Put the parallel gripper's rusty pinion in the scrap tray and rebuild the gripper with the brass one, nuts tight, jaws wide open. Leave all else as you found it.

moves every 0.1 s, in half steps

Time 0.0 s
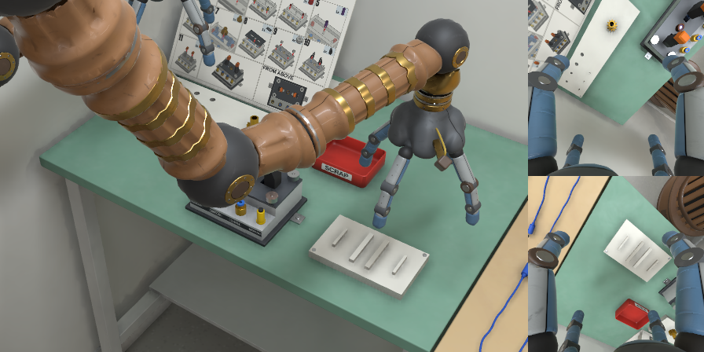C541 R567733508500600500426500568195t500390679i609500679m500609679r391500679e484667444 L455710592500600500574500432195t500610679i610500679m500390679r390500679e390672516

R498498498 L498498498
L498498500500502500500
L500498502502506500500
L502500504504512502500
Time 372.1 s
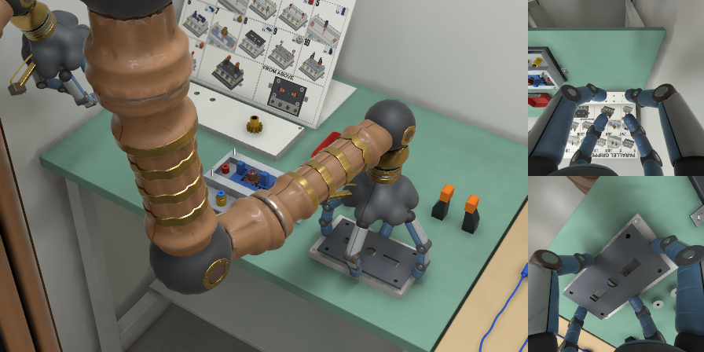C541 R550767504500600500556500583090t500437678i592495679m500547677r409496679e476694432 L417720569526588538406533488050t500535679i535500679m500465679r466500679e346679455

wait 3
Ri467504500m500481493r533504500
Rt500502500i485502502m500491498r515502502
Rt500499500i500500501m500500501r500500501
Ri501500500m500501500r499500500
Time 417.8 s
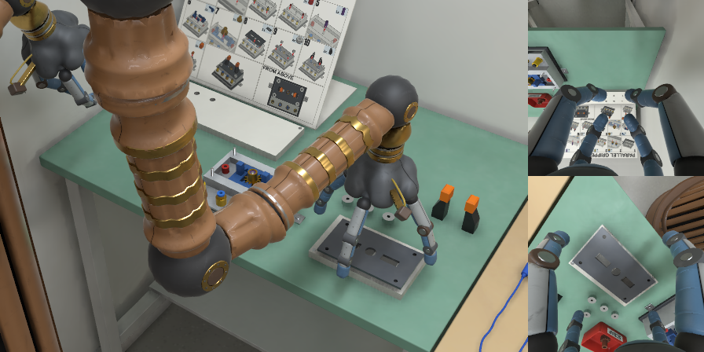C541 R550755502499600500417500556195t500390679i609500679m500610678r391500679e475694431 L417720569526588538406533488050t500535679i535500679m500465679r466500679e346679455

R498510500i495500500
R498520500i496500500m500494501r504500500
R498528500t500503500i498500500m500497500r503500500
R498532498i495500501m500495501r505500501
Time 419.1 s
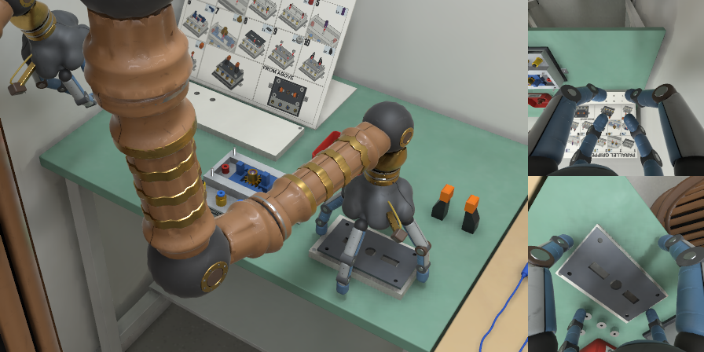C541 R549767503499600500417500556186t500397679i602500679m500603679r397500679e475694430 L417720569526588538406533488050t500535679i535500679m500465679r466500679e346679455

hold
Rt500506500i496500500m500496500r505500500
hold
Ri496500500r504500500
Rt500502500i496500500m500497500r504500500
Ri496500500m500497500r504500500
Rt500502500i496500500m500497500r504500500
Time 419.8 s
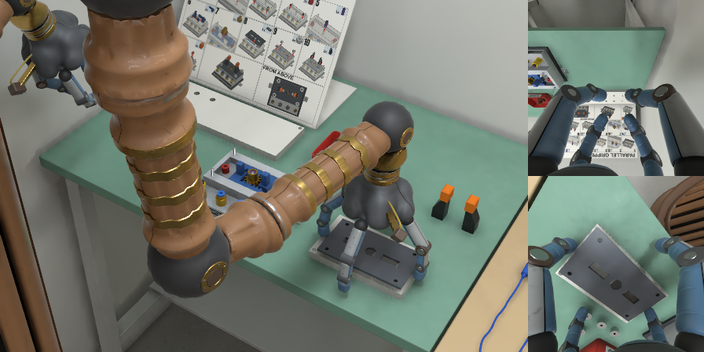C541 R549767503499600500417500556172t500404679i595500679m500596680r405500679e475694430 L417720569526588538406533488050t500535679i535500679m500465679r466500679e346679455

Rt500503500i496500500m500497500r504500500
Rt500503500i496500500m500497500r504500500
Rt500503500i496500500m500497500r504500500
Rt500498500i496500500m500497500r505500500
Ri496500500m500502500r505500500
Ri496500500r505500500
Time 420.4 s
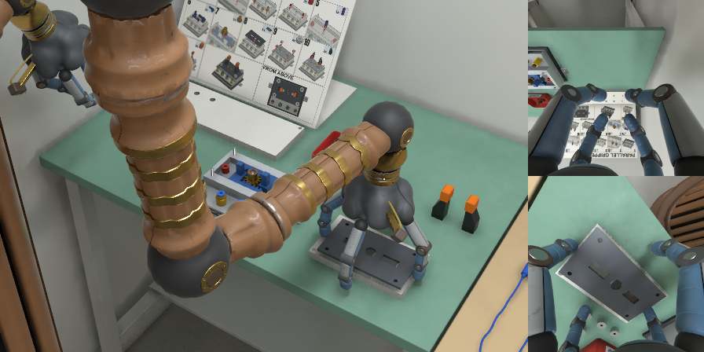C541 R549767503499600500417500556168t500405679i589500679m500594679r412500679e475694430 L417720569526588538406533488050t500535679i535500679m500465679r466500679e346679455

Ri496500500r505500500
Ri496500500r505500500
Ri496500500m500501500r505500500
Ri496500500r505500500
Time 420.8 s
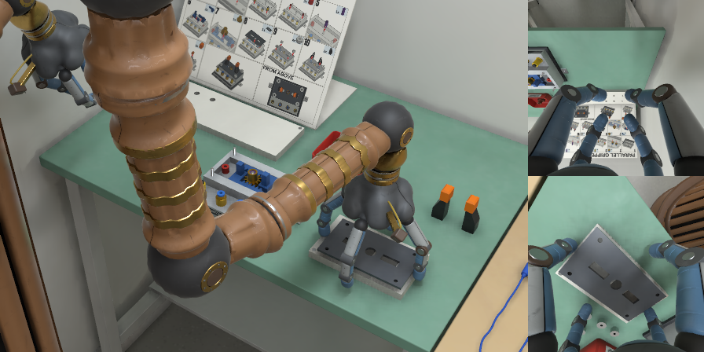C541 R549767503499600500417500556172t500404679i585500679m500596679r417500679e475694430 L417720569526588538406533488050t500535679i535500679m500465679r466500679e346679455

Ri495500500r505500500
Ri495500500m500501500r505500500
Ri495500500r505500500
Ri495500500r505500500
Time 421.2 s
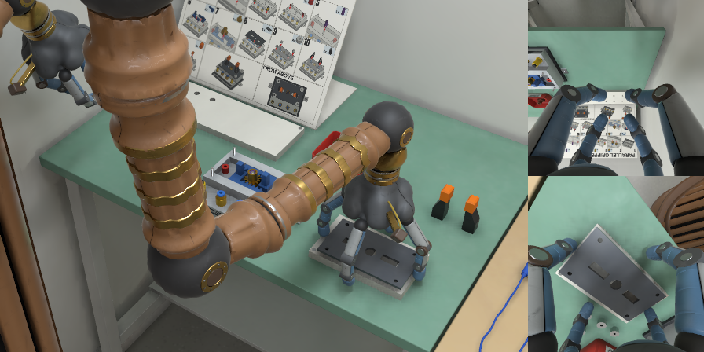C541 R549767503499600500417500556173t500404679i579500679m500597679r424500679e475694430 L417720569526588538406533488050t500535679i535500679m500465679r466500679e346679455

Ri495500500m500501500r505500500
Ri495500500r505500500
Ri495500500r505500500
Ri495500500m500501500r505500500
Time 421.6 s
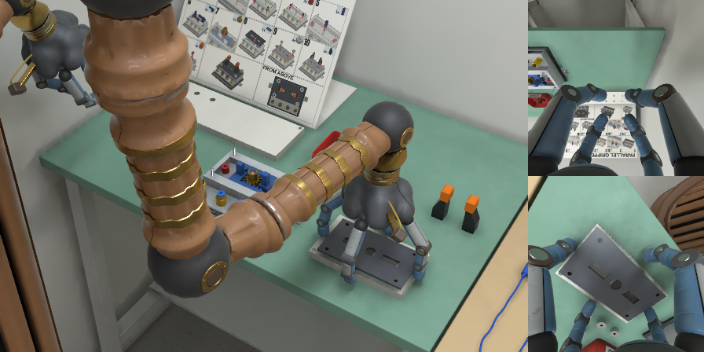C541 R549767503499600500417500556174t500404679i573500679m500598679r430500679e475694430 L417720569526588538406533488050t500535679i535500679m500465679r466500679e346679455

Ri495500500r505500500
Ri495500500r505500500
Ri495500500m500501500r505500500
Ri495500500r505500500
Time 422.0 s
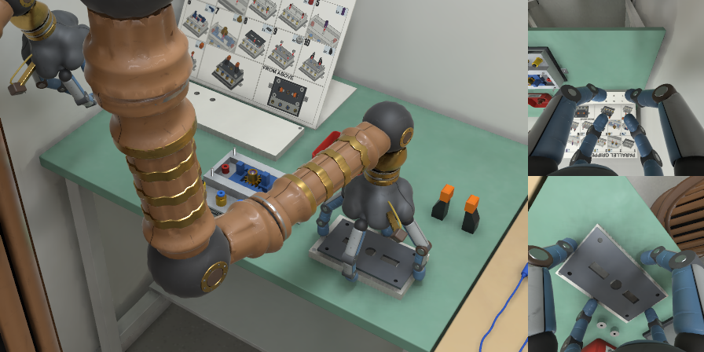C541 R549767503499600500417500556175t500404679i567500679m500599679r435500679e475694430 L417720569526588538406533488050t500535679i535500679m500465679r466500679e346679455

Ri495500500r501500500
Ri495500500m500501500r500500499
Ri495500500r499500500
Ri495500500
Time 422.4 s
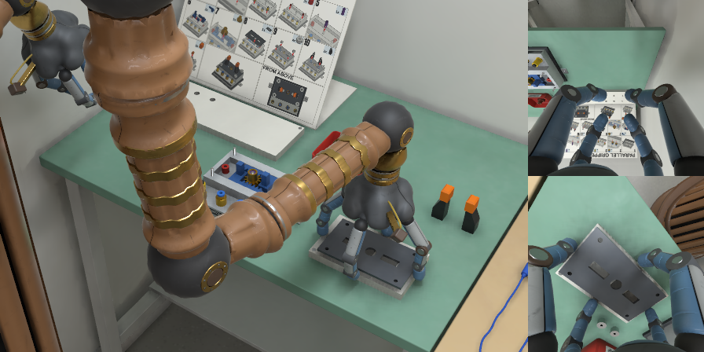C541 R549767503499600500417500556176t500404679i562500679m500600679r435500679e475694430 L417720569526588538406533488050t500535679i535500679m500465679r466500679e346679455

Ri495500500m500501500
Ri495500500
Ri495500500
Ri494500500m500501500
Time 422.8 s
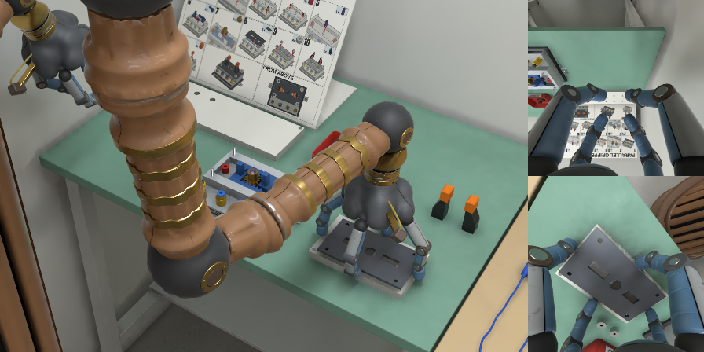C541 R549767502499600499417500556177t500404679i557500679m500601679r434500679e475694430 L417720569526588538406533488050t500535679i535500679m500465679r466500679e346679455

Rt500518500i490500498m500490502r510500499
Rt500527500i480500494m500476504r522500496
Rt500532499i472500489m500464503r533500491
Rt500525499i472500490m501465503
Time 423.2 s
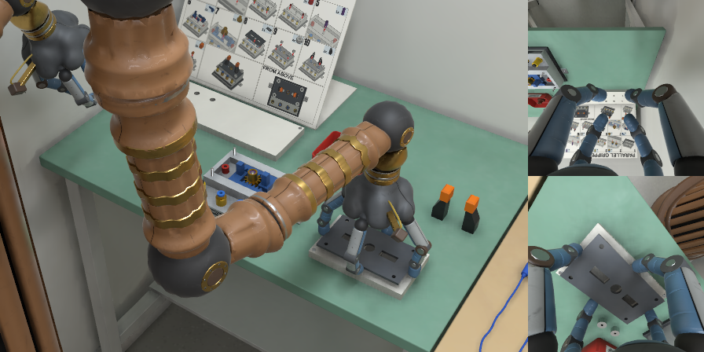C541 R550767503500600500417500556164t500415679i548501677m497598680r437500679e475694431 L417720570526588538406533488050t500535679i535500679m500465679r466500679e346679455

Ri478499492m504463502
hold
Rm505464502r529501492
hold
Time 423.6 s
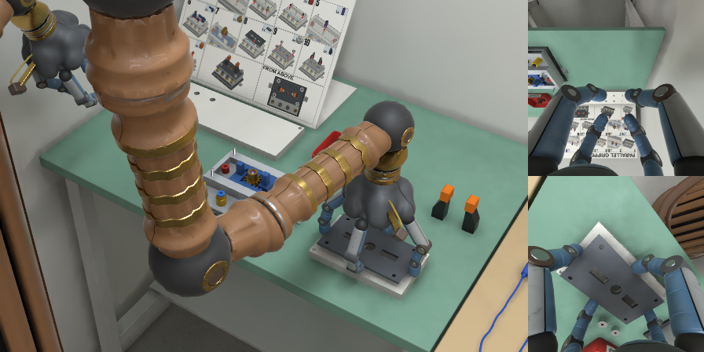C541 R550767503500600500417500556163t500415679i548501677m498598680r438500679e475694431 L417720570526588538406533488050t500535679i535500679m500465679r466500679e345678455

R497496494
R497494494
R496492496i478500493m505465503r530502492
R496488498
R500486502i476500491m502466502r526501493
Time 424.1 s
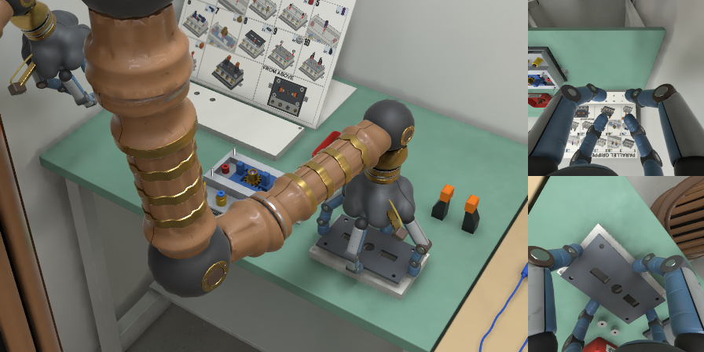C541 R550766503499600500417500556163t500415679i550501678m501598680r441502678e475694431 L417720569526588538406533489050t500535679i535500679m500465679r466500679e345678455

R502486502
R500484502
R500482502i475501491m500464503
R498484500
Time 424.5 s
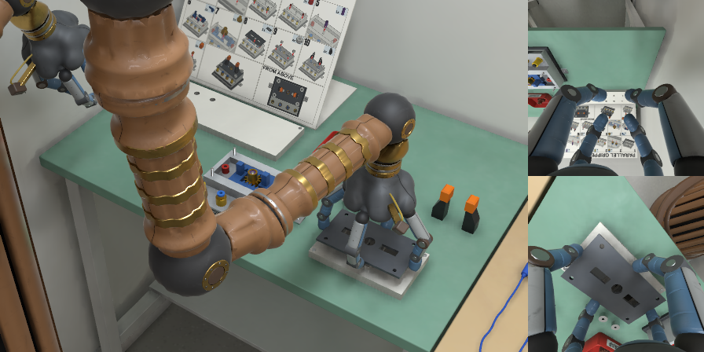C541 R550763503499600500417500556163t500416679i550501678m501599680r441502678e475694431 L417720569526588538406533488050t500535679i535500679m500465679r466500679e346679455

R498486498
hold
hold
Ri475502491m500465503r525501493
